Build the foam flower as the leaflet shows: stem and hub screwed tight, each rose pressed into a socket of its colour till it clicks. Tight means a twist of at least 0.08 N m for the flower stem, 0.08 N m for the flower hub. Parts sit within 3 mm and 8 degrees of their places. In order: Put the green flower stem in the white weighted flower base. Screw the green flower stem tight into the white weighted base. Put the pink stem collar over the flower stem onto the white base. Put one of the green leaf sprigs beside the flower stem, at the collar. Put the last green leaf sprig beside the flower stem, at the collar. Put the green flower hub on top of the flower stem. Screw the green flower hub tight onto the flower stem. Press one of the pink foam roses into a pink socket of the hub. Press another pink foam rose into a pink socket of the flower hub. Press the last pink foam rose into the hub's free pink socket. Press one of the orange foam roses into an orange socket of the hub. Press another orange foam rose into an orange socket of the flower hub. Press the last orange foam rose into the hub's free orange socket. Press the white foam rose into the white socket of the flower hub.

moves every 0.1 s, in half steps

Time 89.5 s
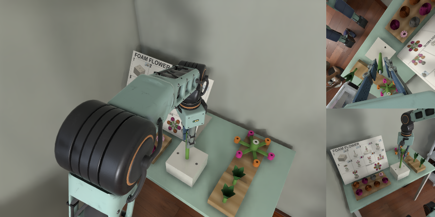C547 R517659362500600500460500592026e485555288

R499500499500390500500
R500500500500392500500
R500500500500390500500
R500500500500392500500
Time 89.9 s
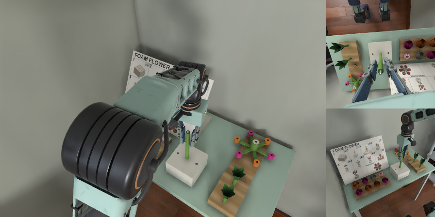C547 R517659362500600500405500532026e487555287

R500500500499392499500
R500500500500392500500
R500500500500390500500e521502492
R500500500500390500500
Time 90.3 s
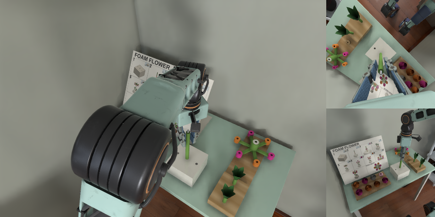C547 R517659362500600500412500453026e490556285

R500500500500392500500
R500500500500392500500
R500502500500392500500
R500502500500402500500
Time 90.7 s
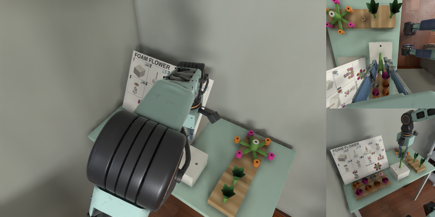C547 R517659363500600500474500404026e494556284

R500500500500422500500
R499500499500456500500
R500500500500486500500
hold
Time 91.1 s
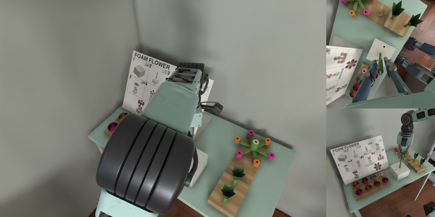C547 R516659363500600500511500401026e496557283

R500500500500500500474
R500500500
hold
hold
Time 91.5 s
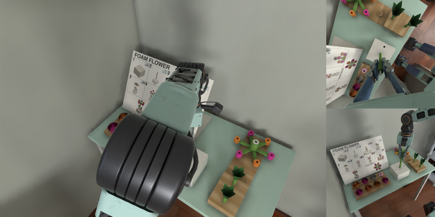C547 R516659363500600500511500401013e496557283

hold
hold
R500500500500506500500
R500500500500532500500
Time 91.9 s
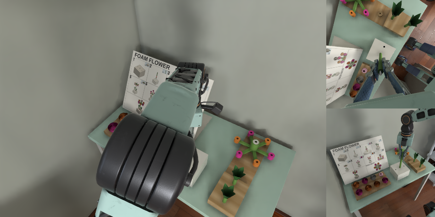C547 R516659363500600500509500400012e496557283

R500500500500562500500
R500500500500586500500
R500500500500602500500
R500500500500608500500
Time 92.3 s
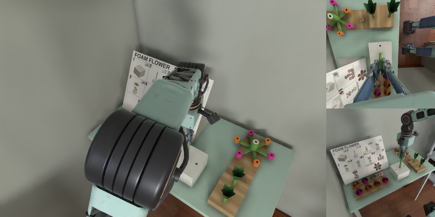C547 R517659363500600500451500413012e493556284

R500500500500608500500
R500500500500610500500
R500500500500610500500
R500500500500610500500
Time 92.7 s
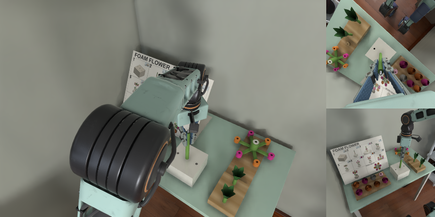C547 R517659362500600500403500477012e489555286

R500500500500608500500
R500500500500608500500
R500498500500608500500
R500498500500608500500
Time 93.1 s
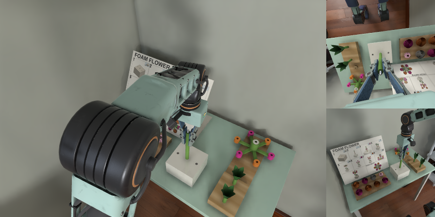C547 R517660362500600500416500555012e486555287

R500498500500610500500e496500502
R500498500500610500500
R500498500500610500500
R500498500500608500500
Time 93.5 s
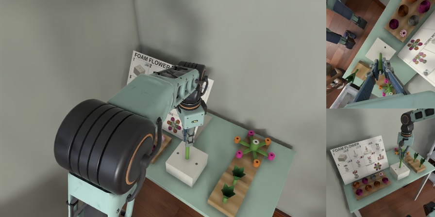C547 R517660362500600500484500599012e484555288

R500498500500608500500
R500498500500608500500
R500498500500608500500
R500498500500608500500
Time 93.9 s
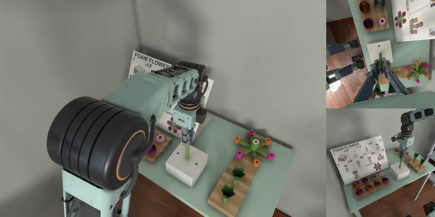C547 R516660362500600500552500585012e482554289

R500498500500608500500
R500498500500610500500
R500498500500606500500
R500498500500594500500
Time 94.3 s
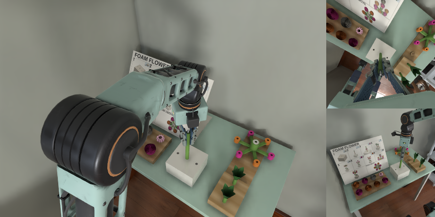C547 R516660362500600500598500519012e480554290

R500498500500578500514
R500498500500548500513
R500498500500518500500
hold
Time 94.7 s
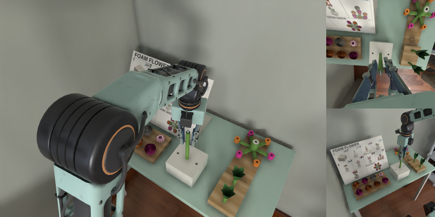C547 R516659362500600500596500472026e479554291

hold
hold
hold
R500502500500468500500
R500502500500434500500
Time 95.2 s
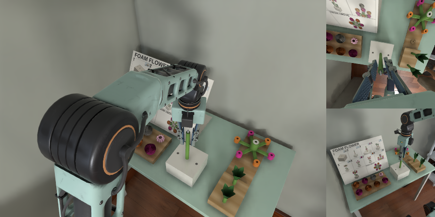C547 R516659362500600500599500488026e479554291

R500502500500410500500
R500500500500396500500
R500500500500392500500
R500500500500392500500
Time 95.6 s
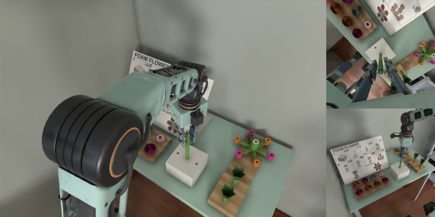C547 R516659362500600500580500560026e481554290

R500500500500390500500e517502493
R500500500500390500500
R503500500500390500500
R500500500500390500500
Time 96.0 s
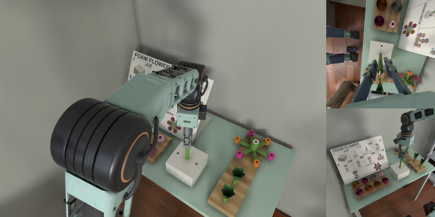C547 R517660362500600500509500600025e483555289

R500500500500392500500
R500500500500392500500
R500500500500390500500
R500500500500392500500
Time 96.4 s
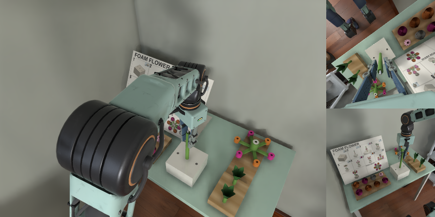C547 R517660362500600500434500575026e485555288

R500500500500392500500
R500500500500392500500
R500500500500390500500
R500500500499390499500
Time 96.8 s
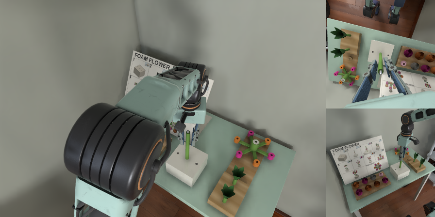C547 R517660362500600500400500503026e488555286

R500500500499390499500e519504493
R500500500500392500500
R501500499500392500500
R500500500500392500500
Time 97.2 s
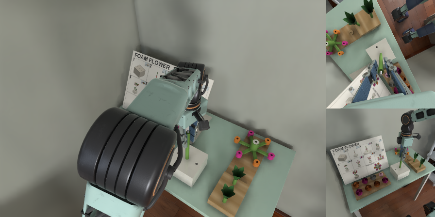C547 R517659363500600500423500436026e491556285

R499500501500390500500
R500500500500392500500
R500500500500404500500
R500500500500422500500
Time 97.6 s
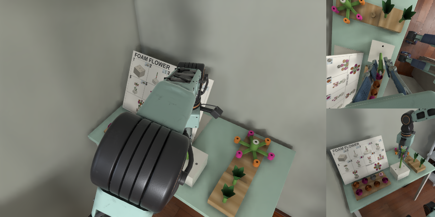C547 R517659363500600500498500400026e495557284

R500500500500456500500
R500500500500486500500
hold
R500500500500500500474
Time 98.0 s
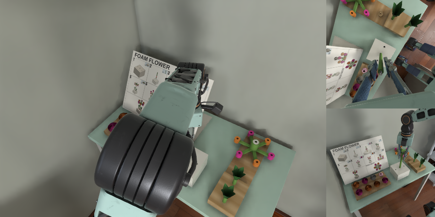C547 R516659363500600500511500401026e496557283

hold
hold
hold
hold
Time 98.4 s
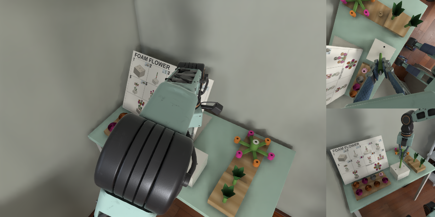C547 R516660363500600500511500401012e496557283

hold
R499500501500506500500
R500500500500532500500
R500500500500562500500
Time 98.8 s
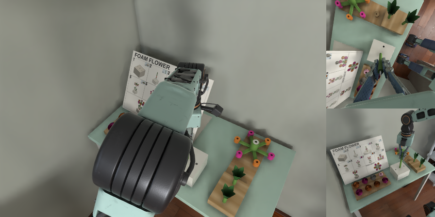C547 R517660363500600500494500400012e495557283

R499500501500588500500
R500500503500602500500
R499500501500606500500
R500500500500608500500
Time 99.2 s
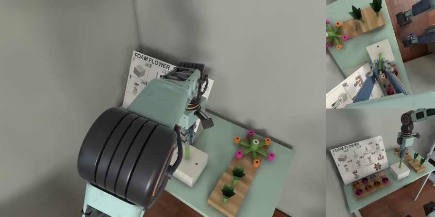C547 R517660363500600500434500425012e491556285

R500500500500608500500
R500500500500610500500
R500500503500610500500e493498505
R500500503500608500500
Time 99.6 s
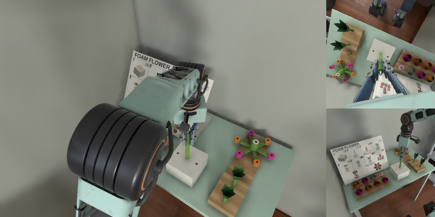C547 R517660362500600500400500496012e489555286

R501500501500610500500
R501500501500612500500
R500500500500610500500
R500500500500610500500
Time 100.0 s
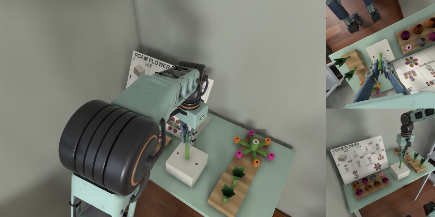C547 R517660362500600500437500578012e486555288

R500500500500610500500
R501500501500608500500
R501500501500608500500
R501500501501610499500
